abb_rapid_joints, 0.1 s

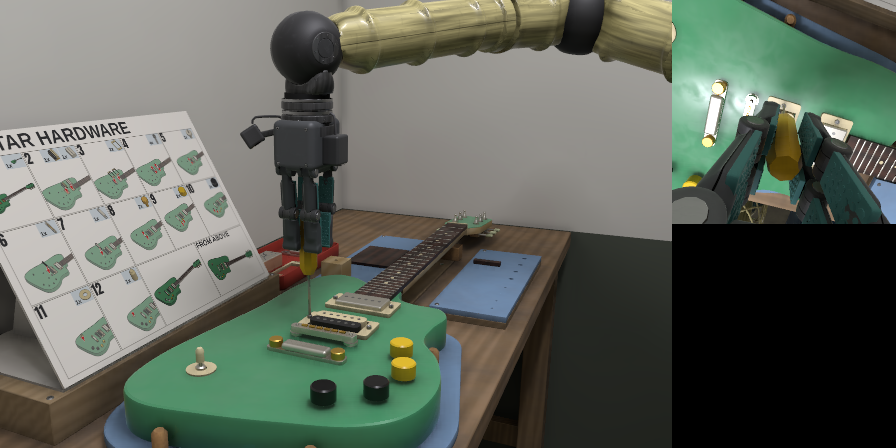R joints 111 42 70 99 -76 -82 -121, 769 -183 165, 1 0 -100, -10 -100 0, 20. Torso joints 637. Base. Camera 469 568 379, 32 -92 -24, -94 -33 0
MoveAbsJ [111.1,42.2,70.4,99.5,-75.8,-82.4,-120.6], vmax, fine, tool0;
g_MoveTo 20.0;
Set_torso [637.3];
Set_base [0.0,0.0,0.0];

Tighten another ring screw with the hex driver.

MoveAbsJ [112.3,41.6,68.3,98.9,-74.6,-81.5,-95.8], vmax, fine, tool0;
g_MoveTo 0.0;
